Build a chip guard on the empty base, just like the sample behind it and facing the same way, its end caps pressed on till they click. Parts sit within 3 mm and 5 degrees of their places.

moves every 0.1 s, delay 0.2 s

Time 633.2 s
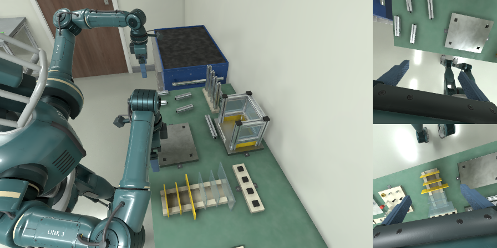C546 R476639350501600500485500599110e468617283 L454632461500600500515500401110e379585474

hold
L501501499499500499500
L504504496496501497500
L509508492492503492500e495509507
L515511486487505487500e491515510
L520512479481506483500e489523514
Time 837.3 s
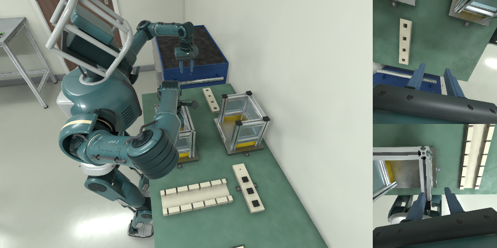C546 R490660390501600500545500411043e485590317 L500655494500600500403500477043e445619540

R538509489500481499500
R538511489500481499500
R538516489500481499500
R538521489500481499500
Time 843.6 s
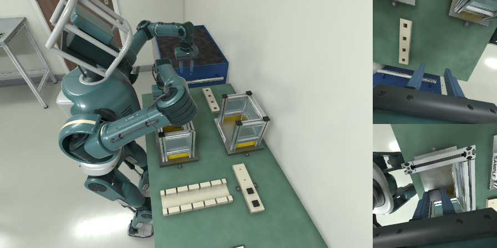C546 R477661429501600500598499521024e495592357 L500655494500600500403500477043e445619540

R489500507
hold
R500500500
hold
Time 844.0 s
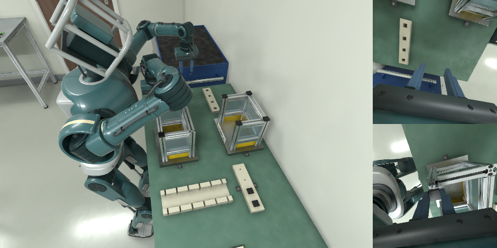C546 R466662436501600500598499521024e493590368 L500655495500600500403500477043e445619540

hold
R500501502
R500502504
R499502505
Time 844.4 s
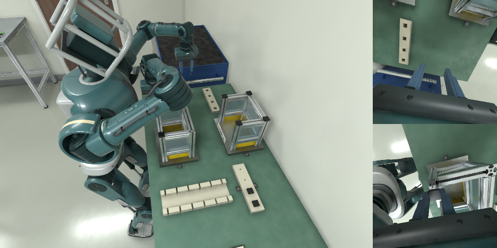C546 R466662436501600500598499521024e493590368 L500655494500600500403500477043e445619540

R499502505
R499502505
R499502505
R499503505
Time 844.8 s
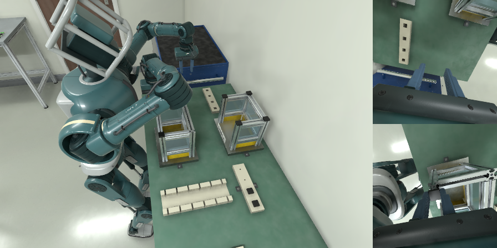C546 R466663438501600500598499521024e492591370 L500655494500600500403500477043e445619540

R499504504
R500504503
R500505501
R500505500
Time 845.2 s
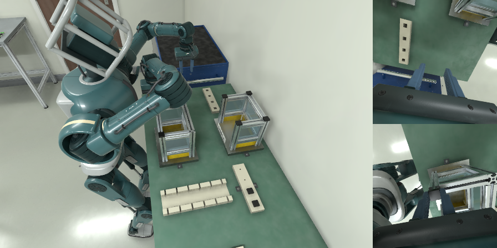C546 R465664440501600500598499521024e492592372 L500655495500600500403500477043e445619540

R500505500
R500506500
R500506500
hold
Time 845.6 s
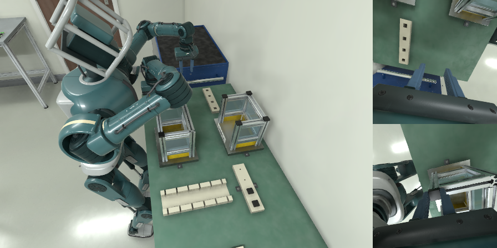C546 R465666440501600500598499521024e492593373 L500655494500600500403500477043e445619540

R500500500
hold
hold
hold
hold
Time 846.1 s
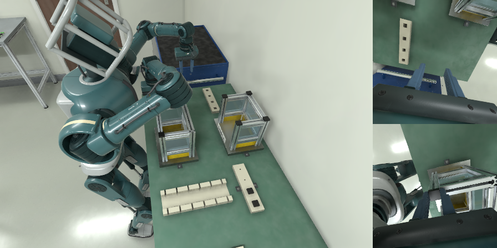C546 R465666440501600500598499521024e492593373 L500655494500600500403500477043e445619540

hold
R500500500500500500519
hold
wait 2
R500499500
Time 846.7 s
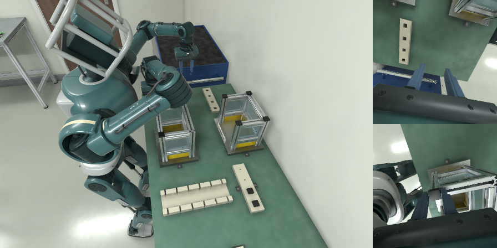C546 R465666440501600500598499521033e492593373 L500655494500600500403500477043e445619540

R502491498
R506480495
R518482486
R532493474
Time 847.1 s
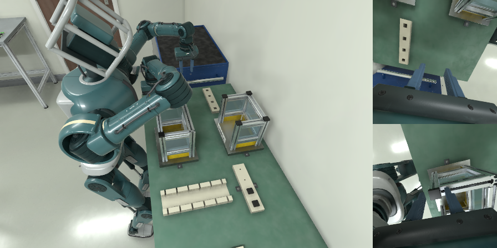C546 R465665440501600500598499521043e492592372 L500655495500600500403500477043e445619540

R539500467500500500503
R540502466
R540502467
R540503467500500500496
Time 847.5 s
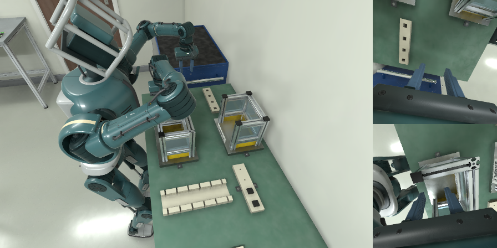C546 R477660430501600500598499521044e495593358 L500655494500600500403500477043e445619540

R540503466
R540503466
R540502467e497507471
R540502468
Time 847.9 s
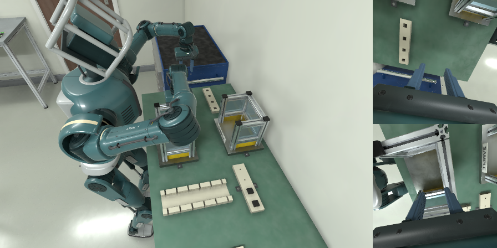C546 R495661416500600501598499521042e497598340 L500655494500600500403500477043e445619540

R539504468
R539507467499500500500
R539511467
R538517469
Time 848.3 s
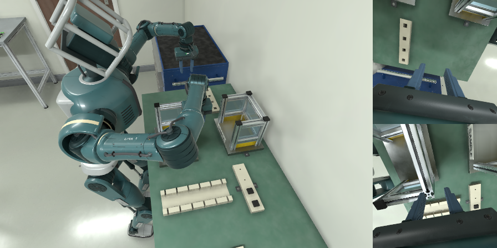C546 R513662401500600501598499521042e496602328 L500655494500600500403500477043e445619540

R536522470
R534526471
R533527472
R534528473
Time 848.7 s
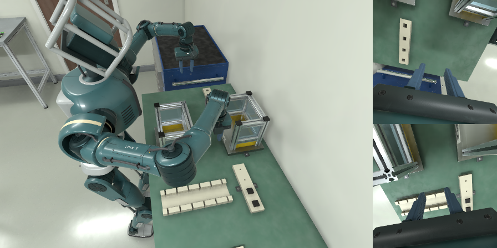C546 R530669387500600500598500521042e496609321 L500655494500600500403500477043e445619540

R534528472e502515498
R533528472e503514501
R533527472
R534527473
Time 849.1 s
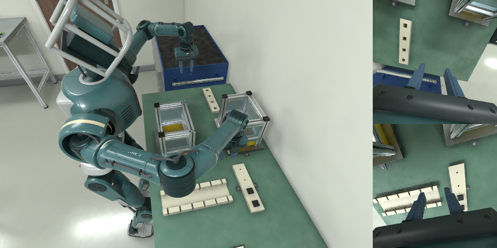C546 R545681375500600501598500521042e497616319 L500655494500600500403500477043e445619540

R534528473
R533527473
R527522477
R521517484
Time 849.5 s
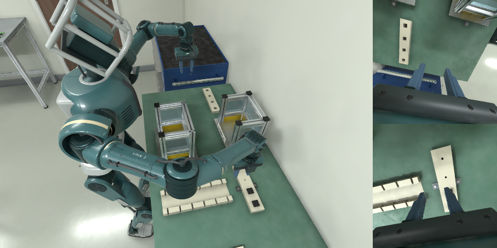C546 R560694363500600501598500520042e499625322 L500655494500600500403500477043e445619540

R512509492
R504503498
hold
hold
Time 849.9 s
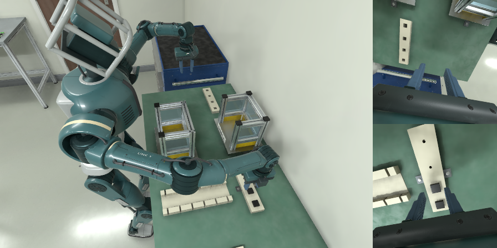C546 R569701355500600501598500520042e501631327 L500655494500600500403500477043e445619540

R501509500
R501519500
R500522500
R499517500
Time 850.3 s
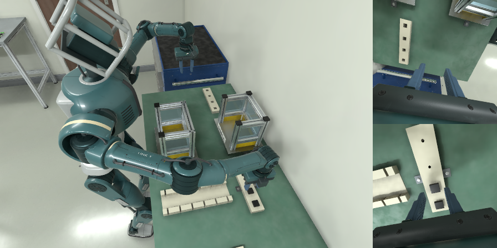C546 R570703355500600501598500520042e501632328 L500655494500600500403500477043e445619540

R500509500
R500503500
hold
R500500500500500500460
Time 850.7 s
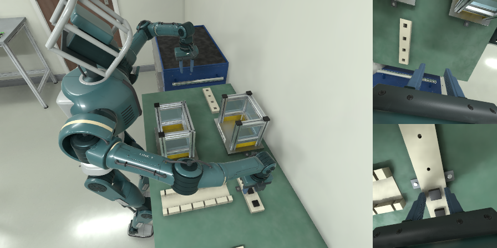C546 R570710355500600501598500520042e501636329 L500655494500600500403500477043e445619540

R500500500500500500460
R500500500500500500461
hold
hold
